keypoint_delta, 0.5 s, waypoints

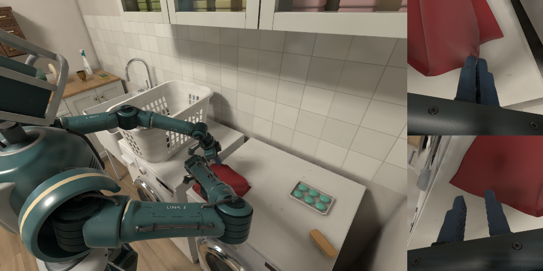R 12 701 528, 39 92 -1, 3 0 100, 24. L 24 673 715, 36 93 8, 1 -9 100, 2. Camera 1614, -4 58 81, 100 7 0

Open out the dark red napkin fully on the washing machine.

R511529498500500497500500506 L500500500500499505500500496
